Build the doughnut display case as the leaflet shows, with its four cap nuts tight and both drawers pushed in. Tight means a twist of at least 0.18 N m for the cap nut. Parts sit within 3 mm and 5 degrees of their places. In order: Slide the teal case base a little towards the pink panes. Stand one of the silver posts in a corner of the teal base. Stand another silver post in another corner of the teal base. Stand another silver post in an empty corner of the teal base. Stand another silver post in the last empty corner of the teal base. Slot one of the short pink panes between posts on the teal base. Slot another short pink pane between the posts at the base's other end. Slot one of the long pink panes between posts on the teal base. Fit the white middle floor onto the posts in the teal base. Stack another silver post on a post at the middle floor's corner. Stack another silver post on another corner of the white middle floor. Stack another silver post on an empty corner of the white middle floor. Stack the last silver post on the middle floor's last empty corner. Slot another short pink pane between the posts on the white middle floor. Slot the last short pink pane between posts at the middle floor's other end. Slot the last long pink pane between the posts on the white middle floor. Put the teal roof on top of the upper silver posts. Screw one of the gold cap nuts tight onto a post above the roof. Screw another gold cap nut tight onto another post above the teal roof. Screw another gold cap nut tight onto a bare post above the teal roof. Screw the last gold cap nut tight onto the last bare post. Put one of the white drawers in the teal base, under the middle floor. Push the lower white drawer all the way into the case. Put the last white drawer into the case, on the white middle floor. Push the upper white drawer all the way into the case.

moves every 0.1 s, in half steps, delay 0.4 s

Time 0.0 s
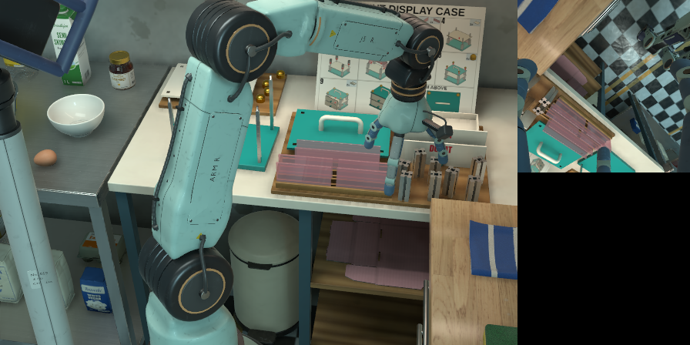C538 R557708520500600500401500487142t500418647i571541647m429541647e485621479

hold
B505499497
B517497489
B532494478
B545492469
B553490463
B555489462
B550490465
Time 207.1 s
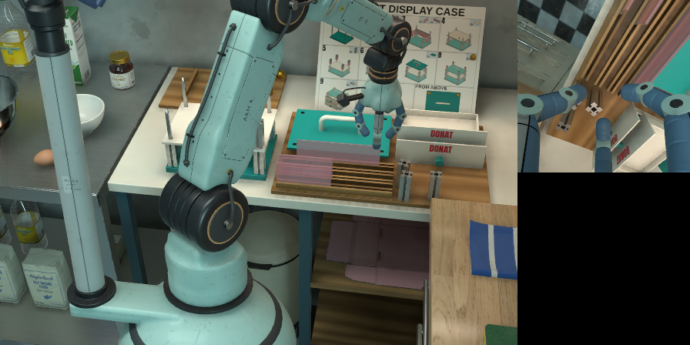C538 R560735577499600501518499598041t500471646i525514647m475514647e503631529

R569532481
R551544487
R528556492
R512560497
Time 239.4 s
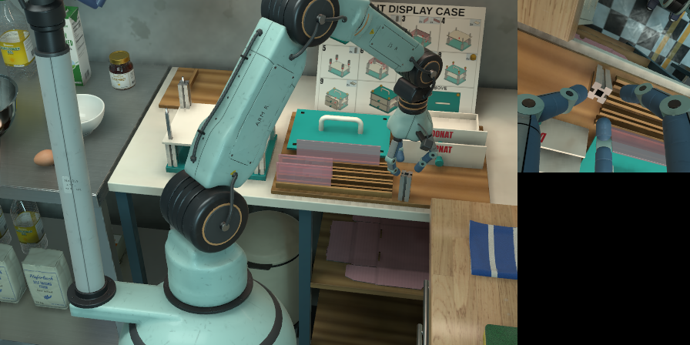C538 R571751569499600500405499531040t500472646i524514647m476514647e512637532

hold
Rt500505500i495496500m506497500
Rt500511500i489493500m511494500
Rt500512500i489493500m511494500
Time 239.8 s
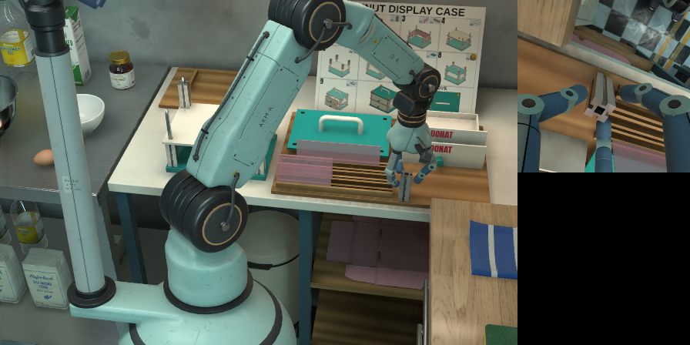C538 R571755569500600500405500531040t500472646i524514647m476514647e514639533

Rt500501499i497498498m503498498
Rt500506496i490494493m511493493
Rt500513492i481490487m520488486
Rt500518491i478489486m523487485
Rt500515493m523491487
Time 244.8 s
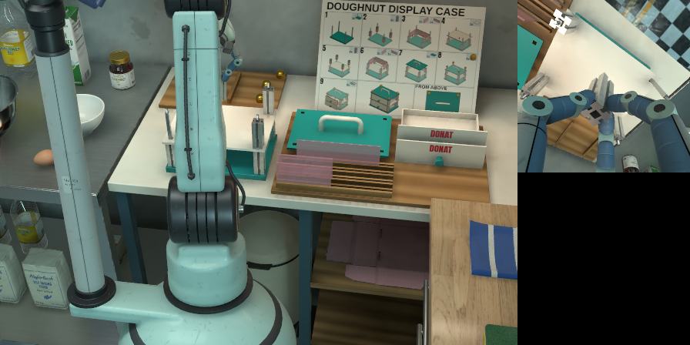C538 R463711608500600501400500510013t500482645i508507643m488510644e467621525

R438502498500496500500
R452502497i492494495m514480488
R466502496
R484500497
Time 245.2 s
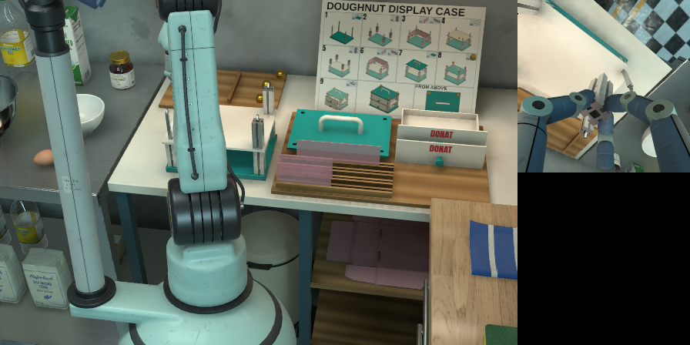C538 R445712607500600501400500506013t500482645i508506643m488509644e463622526

Rt500517491i493495496m514480487
hold
R500500500
R500500500500498502500i494495496m513479487
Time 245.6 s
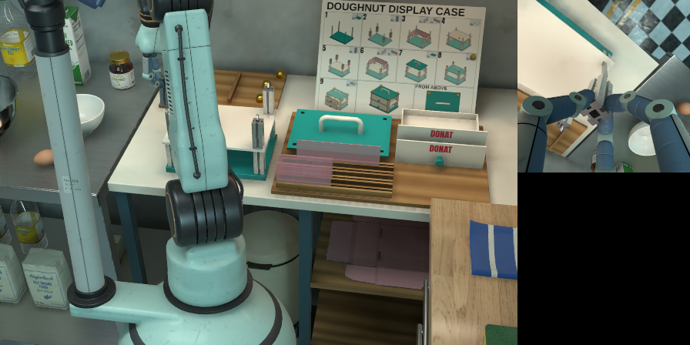C538 R435712606500600501400500505013t500482645i508506643m488509644e461622527

R500500500500492500500
R500500498502486498500
R498502494502480496500i495495497m513479487
R497502492504474494500
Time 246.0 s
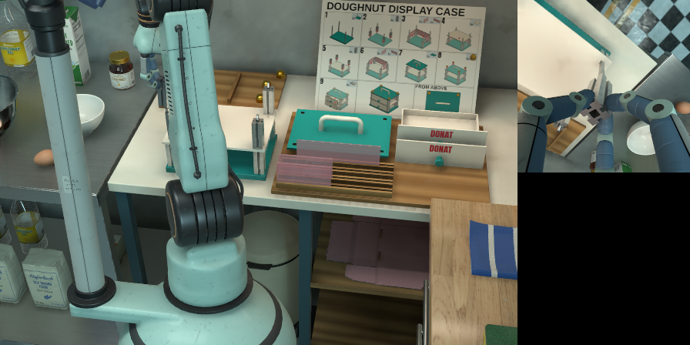C538 R435712606500600501400500505013t500482645i508506643m488509644e461622527

R500502494504474494500
R500502496504476496500
R500502498504482496500t499518490i496496497
R500500498502488498500
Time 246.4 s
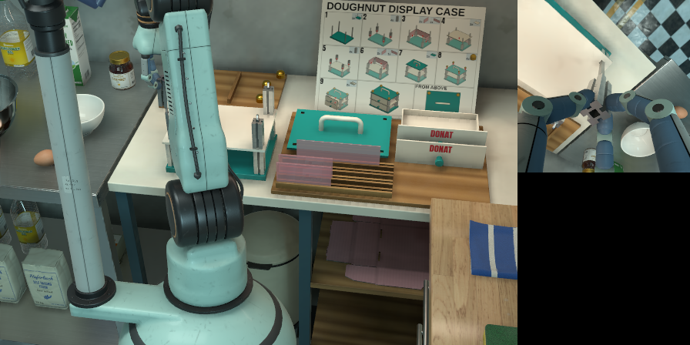C538 R435713605502600502400502493013t500481645i509505643m488508644e461622526

R500498498500494498500
hold
R500500500t499518490i497495498
hold
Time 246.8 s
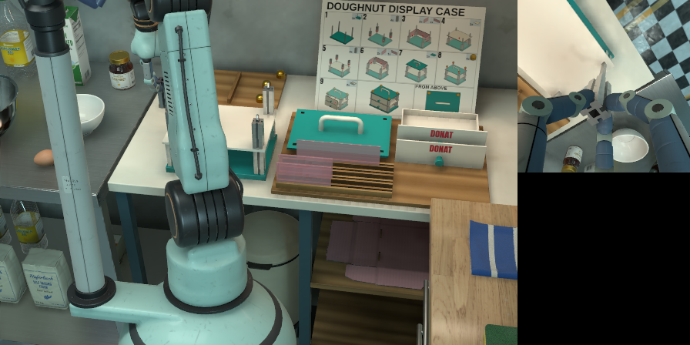C538 R435713605504600505403505477013t500481645i509505643m488508644e461621525

hold
R502500500500500502500
R504502498
R502504498500498502500
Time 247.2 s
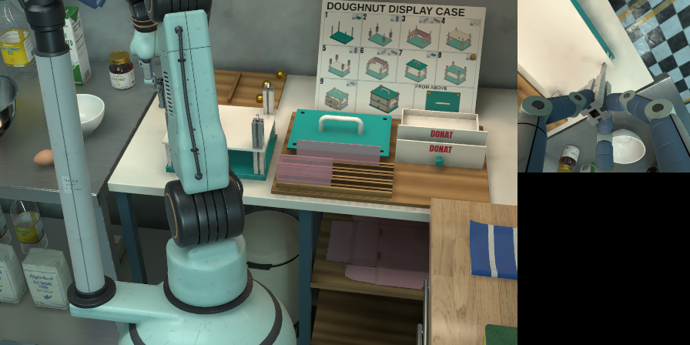C538 R435713605505600505403506476013t500482645i509505644m488508644e461621525

R500508500
R500510500
R500508500t499519490i497497498
R500508500
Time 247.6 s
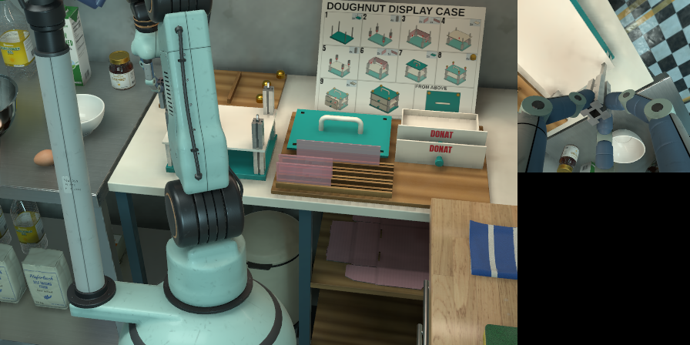C538 R436713604504600505403505475013t500482645i509504644m488508644e461621525

R500508500
R500508500
R500508500
R500508500t499519489i498497498
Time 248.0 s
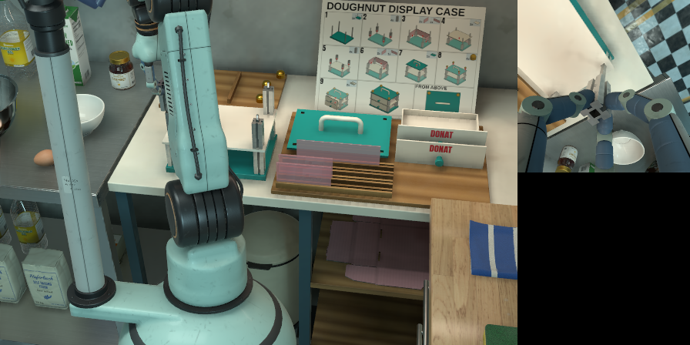C538 R436715604504600505403505475013t500482645i509504644m488508644e461621525

R500510500
R500510500
R500510500
hold
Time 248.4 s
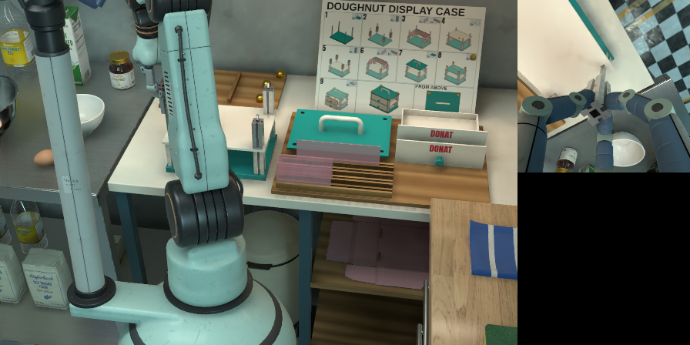C538 R436717604504600505403505475013t500482645i509504644m488508644e461622526

Rt499519489i499497499
hold
hold
R502506500
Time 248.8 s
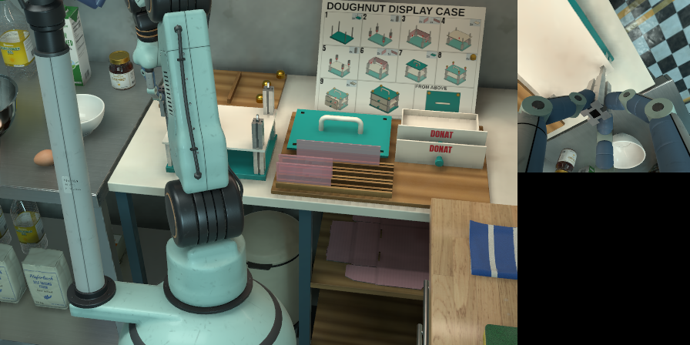C538 R435719605503600505403505475013t500482645i510504643m488509644e461622527

R502512498t499519489i497499499
R500520498
R500526500
R502528500
R502528500
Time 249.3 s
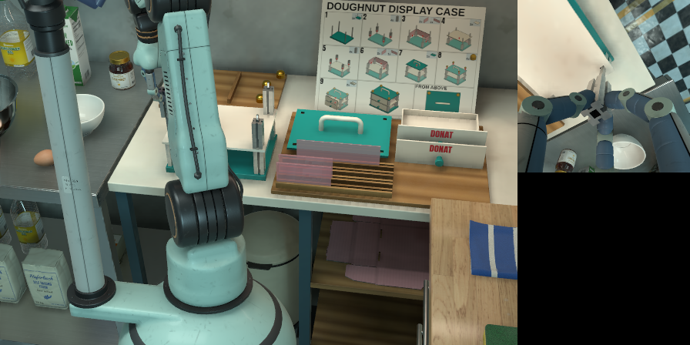C538 R436720604503600505403504475013t500482644i511503644m488509644e461622527

R502530500
R502530500
R500526500
R500522500
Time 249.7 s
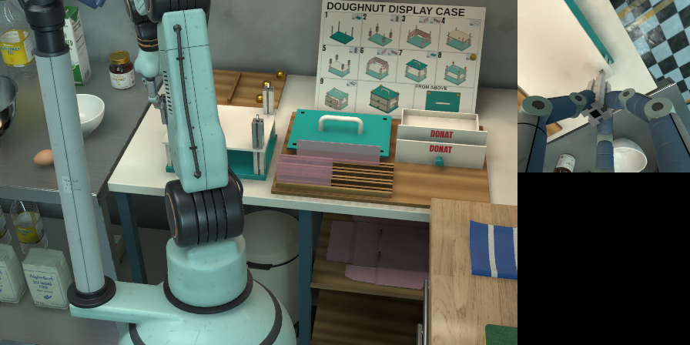C538 R436726604503600505403504475013t500482644i510503644m488509644e460623529

R500518500t499519490i497500499
R500512500
R500506498
hold
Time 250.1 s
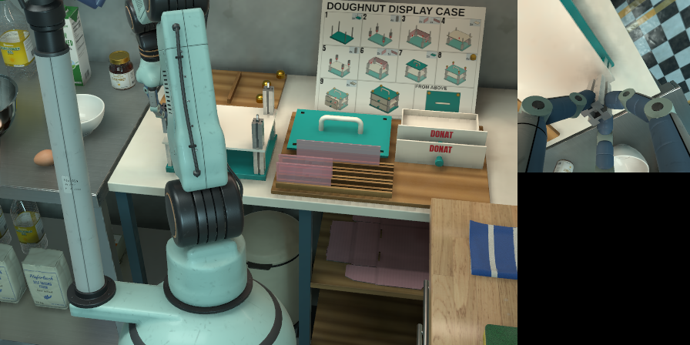C538 R435732604503600505403504475013t500482644i510503644m488509644e459624532

hold
hold
R500502498
R500504498
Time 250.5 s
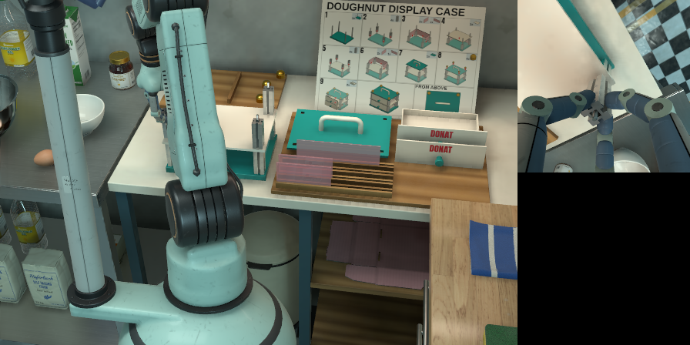C538 R435734604503600505403505475013t500482644i510504644m488509644e459625532

R500504498
R500504498
R500506498
R500506498
R500506498
Rt499519490i496501499
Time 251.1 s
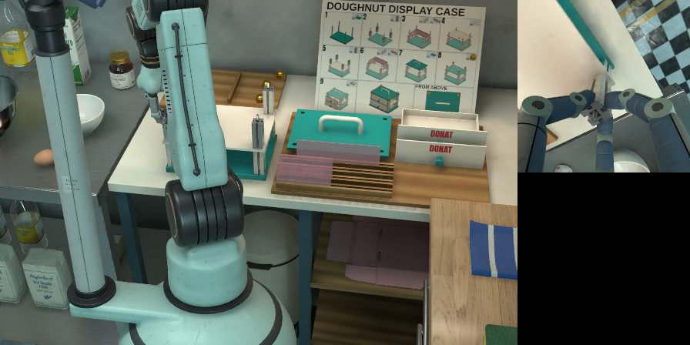C538 R435735604503600505403505475013t500482644i510504644m488509644e459625533

R502504498
R502504498
R500504498
hold
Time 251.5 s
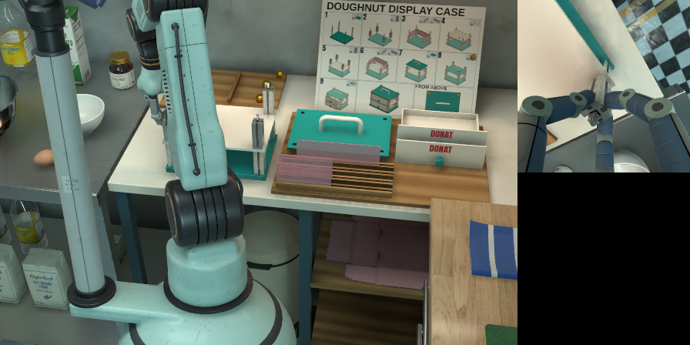C538 R435736605503600505403505475013t500482644i510504644m488509644e459625533

hold
Rt499514492i498499499m513486490
Rt500505498i499500500m504494498
Rt500499500i501501500m499500500
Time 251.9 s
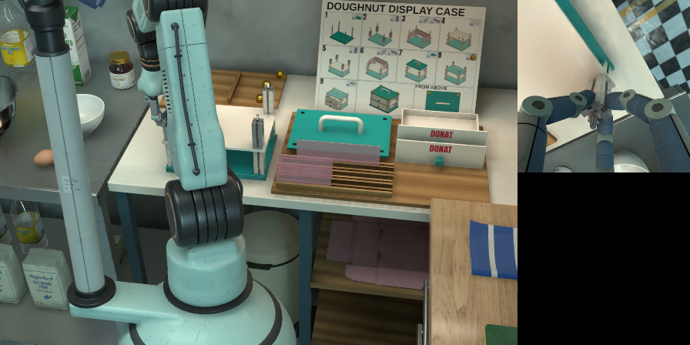C538 R435736604503600505403505475013t500482644i510505644m488509644e459625534

Rt500497500i503502500m497501500
R500502500t500496500i505503500m496502500
Rt500486501i516509502m487506501
Rt500483501i515509502m485507501
Rt500491501i512507502m490505501
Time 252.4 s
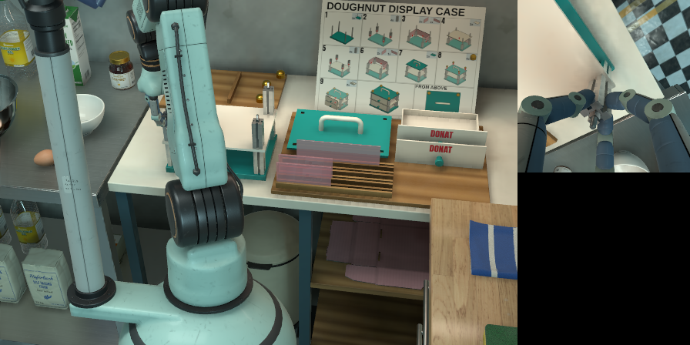C538 R436736604503600505403505475016t500480645i510505644m486510645e459625533

Rt500500501i506504501m496502501
hold
hold
hold
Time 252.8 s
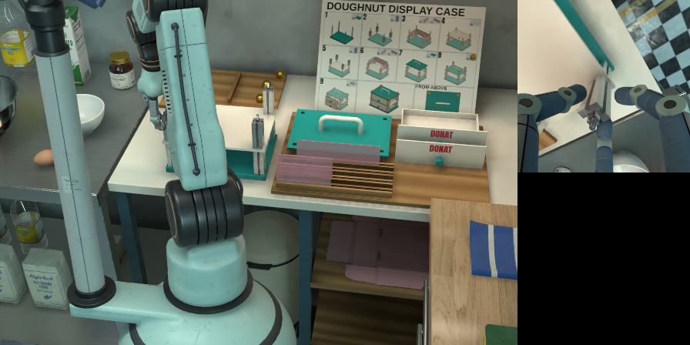C538 R436737604504600505403505475046t500465646i524513646m473516646e459625534

hold
R500482500
R500460500
R502440500
R506432498498502500500m500499500
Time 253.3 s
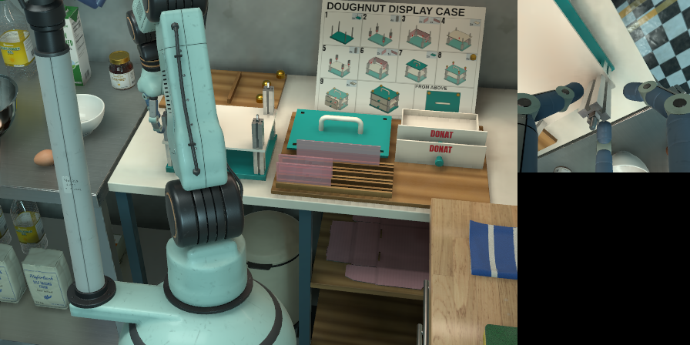C538 R436736604504600505403505475049t500467647i528516647m472517647e459625534

R518444495498514500500
R532466494500524500500t500502500i499499500m501499500
R542484491500530502500t500501500i499500500
R547494487498534502500t500501500
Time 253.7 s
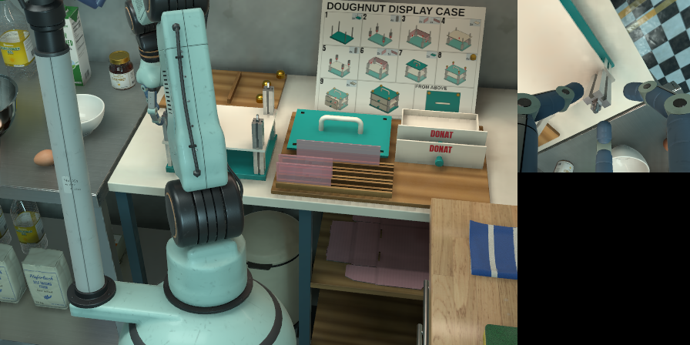C538 R436727604503600505403505475049t500467647i528516647m472517647e460623528

R549498487498536502500t500501500i499500500m501499500
R551500487500536500500
R551500489500536500500t500505498i494496498m506497498
R549500487498536500500t500502500i498499500m502499500
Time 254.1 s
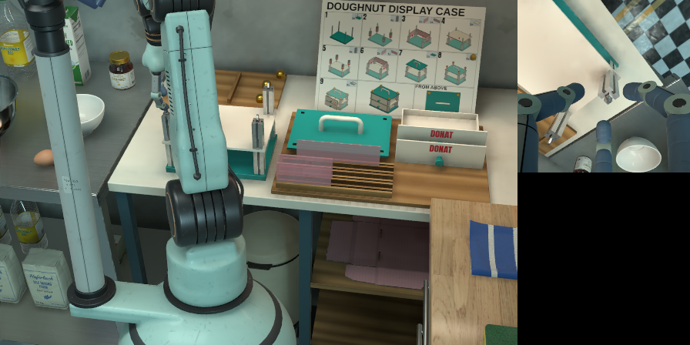C538 R443720602503600504400503493047t500469647i527516647m472516647e464621524

R549500487498536502500t500505498i494496498m506497498
R549498487500536502500t500499501i501501501m499501501
R551498487500536500500t500504499i494497498m506497498
R549498487500536500500t500498501i502501501m498501501
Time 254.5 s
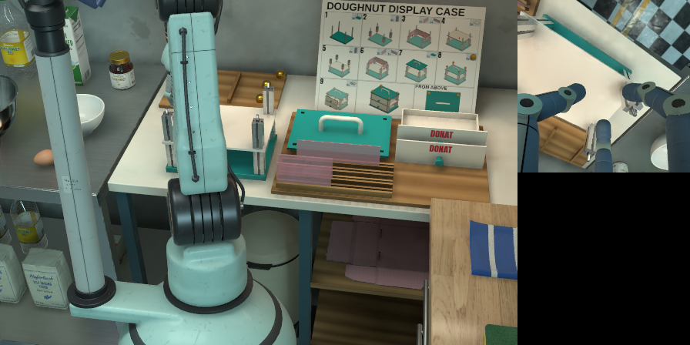C538 R454720600503600503402502520040t500472646i524514646m475514646e466619521

R549498489500536500500t500504499i495497499m506497499
R549498489498536500500t500498501i503501501m498501501
R549500487498536502500t500504499i495497499m505497499
R549500487500536502500t500498501i502501501m498501501
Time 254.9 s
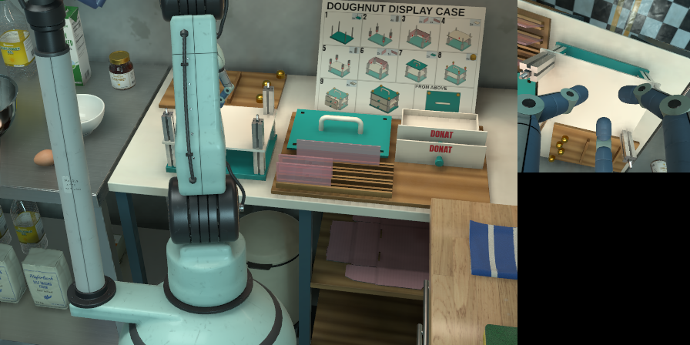C538 R465720597502600502411501546034t500474646i521512645m479513645e469618517

R549498487500534500500t500504499i495497499m505497499
R551498487500534500500t500498501i502501501m498501501
R549500487498536500500t500504499i495497499m505497499
R551500487498536500500t500501501i502501501m498501501
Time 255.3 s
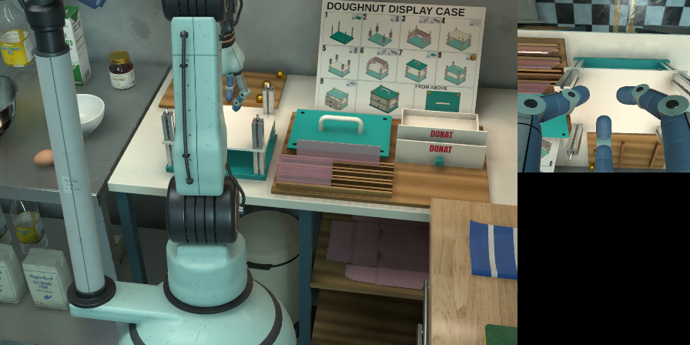C538 R475720594501600501427500568030t500475646i520511645m480511645e470618515

R549500489500536500500t500504499i496498499m504497499
R549504487500536502500t500498501i502501501m498501501
R549514485500536500500t500500501
R549528485500536500500t500499501i501501501m499501501
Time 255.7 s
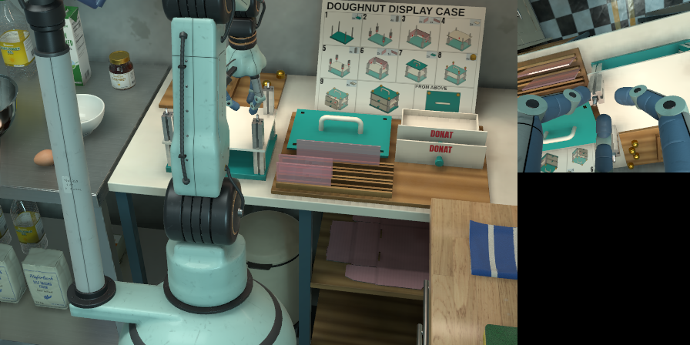C538 R486719591500600500448500585027t500477646i518510645m482510646e472618515

R549542485500536500500t500504499i496498499m504498499
R549552483498536500500t500501500i500500501m501500500
R547556483500534498500t500501500m499500500
R547558483500534498500i501500500m500500501
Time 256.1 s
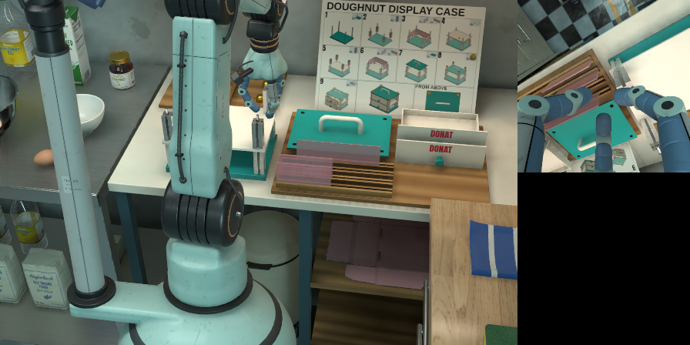C538 R497721588499600500472499596028t500477647i519511646m481511646e474618515

R545558483500536498500t500501500m499500501
R541558485500534500500
R529558490500522500500
R516556495i500500501
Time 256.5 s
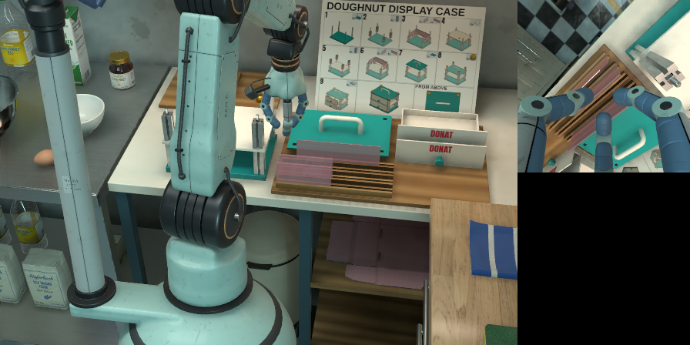C538 R508733584499600500498500600025t500479647i518511647m482510646e478620521

R506548498500502498500
R500536498
R498524498
R500516500
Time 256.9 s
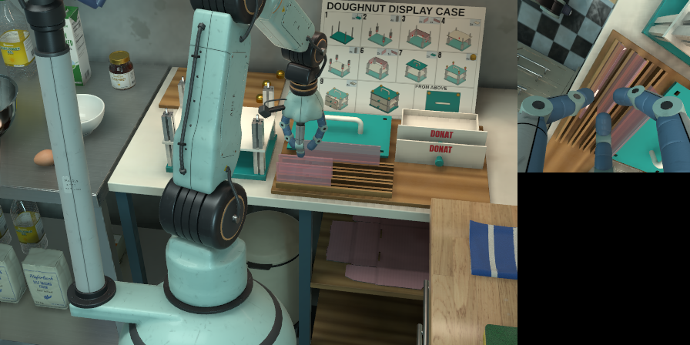C538 R515745582499600500519500598025t500480647i518510646m482510647e484624528

R500518500
R500522500
R500518500
R500512500
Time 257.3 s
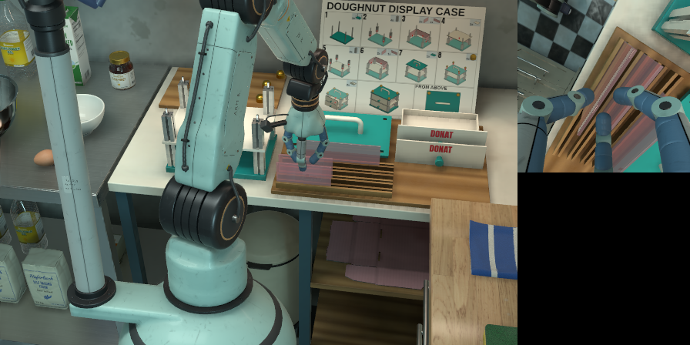C538 R515753581499600500519500598025t500480647i518510647m482510647e486626532

hold
hold
Rt500505500i495497500m505497500
hold
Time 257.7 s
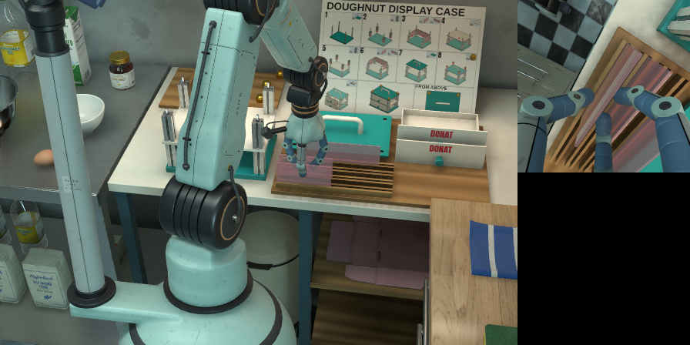C538 R516756581499600500519500598025t500480647i518510647m482510647e487627534

Rt500505500i494497499m506497499
Rt500505500i494497499m506497499
Rt500505500i495497500m505497500
Rt500505500i496498500m504498500
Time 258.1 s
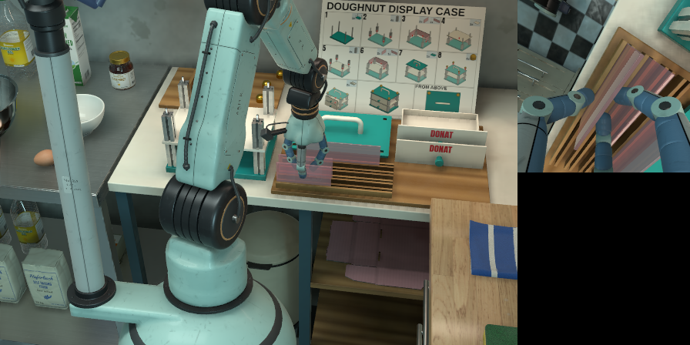C538 R516757581499600500519500598020t500482647i516509647m484509647e487627534

Rt500500499i495497500m505497500
Rt500499499i500500499m505497499
Rm505496499
Rt500512495i488492492m512493492
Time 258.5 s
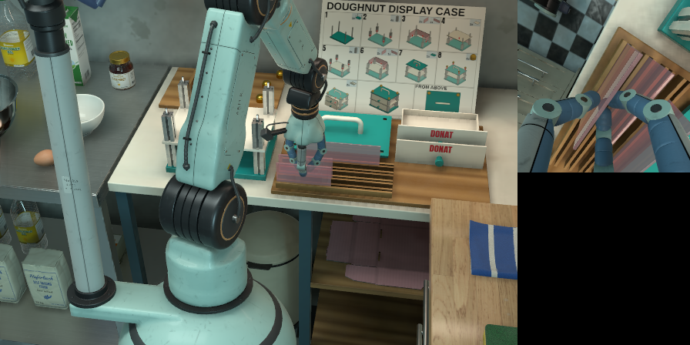C538 R516757581499600500519500598007t500488647i510506647m490506647e487627534

Rt500522489i476486483m522487482
Rt500527483i469482474m529483472
hold
hold
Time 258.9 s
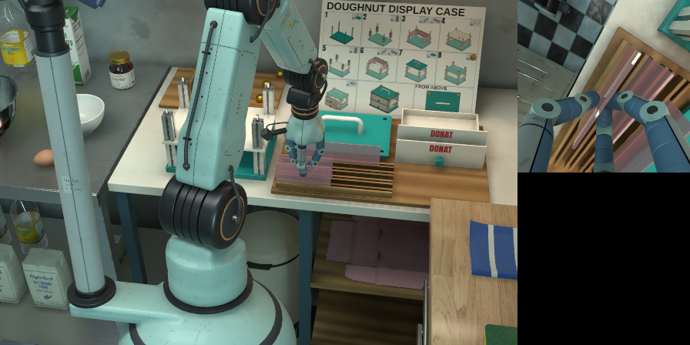C538 R516757581499600500519500598004t500486647i509505646m494504647e487627534

R500484500m528483474
R500466500
R500446500
R500432502500498500500
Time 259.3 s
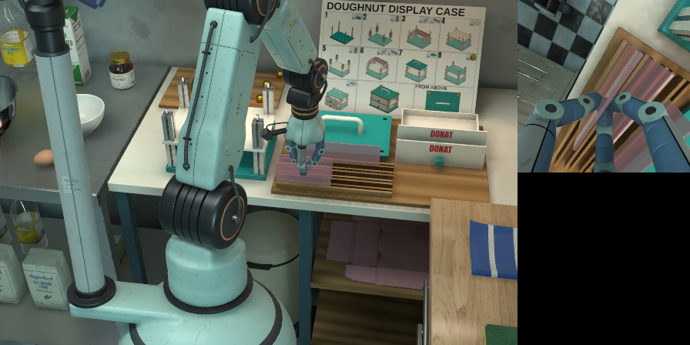C538 R516757581499600500519500598000t500490646i505504645m495504646e487627534

R500432504500490500500
R502438506500482500500
R503444512500474500500
R503446516500468500500
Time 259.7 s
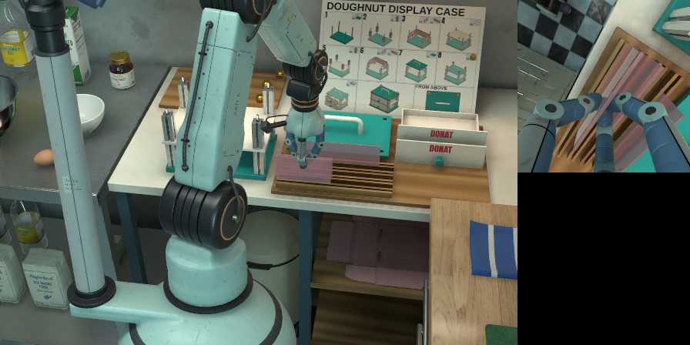C538 R515748581499600500519500598000t500490646i505504645m495504646e483624528

R503446518500466500500
R505448516500468500500
R505448516500468500500
R505448516500466500500
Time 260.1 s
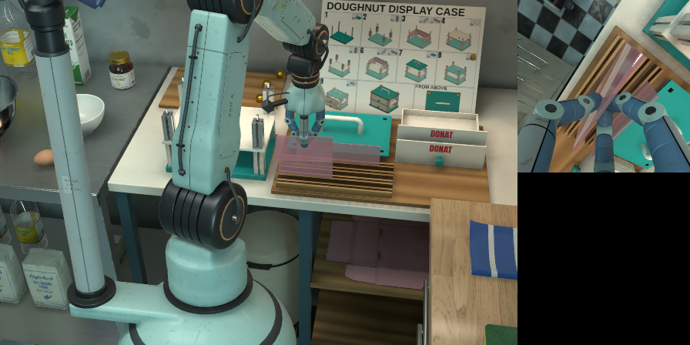C538 R516735583500600501503499600000t500490646i505504645m495504646e480621522

R503450516498466500500
R503450516498468500500
R499454518500468500500
R491462521500466500500
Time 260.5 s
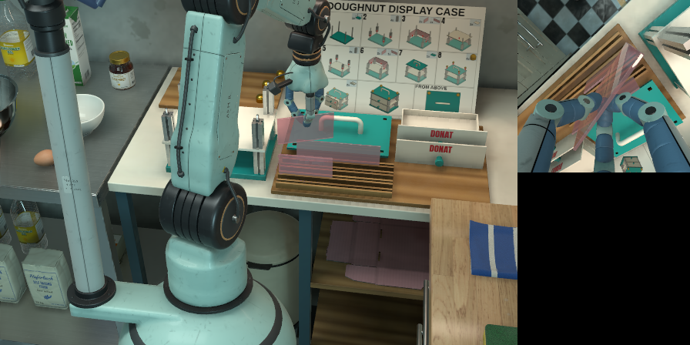C538 R517723587500600501479499598000t500490646i505504645m495504646e479620520

R480472525500466500500
R468482532500468500500
R458492537500468500500i472483475
R452498537500466500500
